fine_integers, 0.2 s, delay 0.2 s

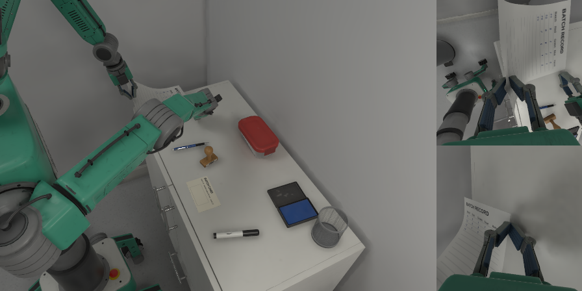R 637 164 837, 15 62 -77, -17 -75 -64, 0. L 439 289 933, 21 -3 -98, 97 -14 21, 3. Base. Camera 161 -704 1709, 38 56 -73, 83 -56 1
63680,16450,83661,-24311,2804,-1036,0,43946,28949,93277,22485,19455,2019,272,0,0,0

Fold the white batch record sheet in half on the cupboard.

63634,16482,83271,-24305,2814,-1057,28,45195,28735,93897,23011,19899,1259,18,-9,0,1
